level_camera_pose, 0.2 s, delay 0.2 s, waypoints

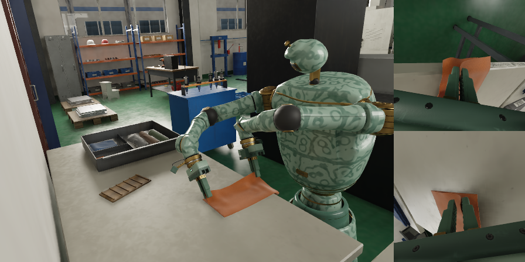R 4 542 841, 33 78 -53, -42 62 66, 12. L 215 541 971, 15 87 -47, 52 -48 -71, 4. Base. Camera 570, -2 32 95, 100 7 0
R501636460533578447458562566012 L554635493515587453552452429004 B500500500

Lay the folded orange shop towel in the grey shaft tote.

R501635461533578447458562566018 L554634493515587453552453429018
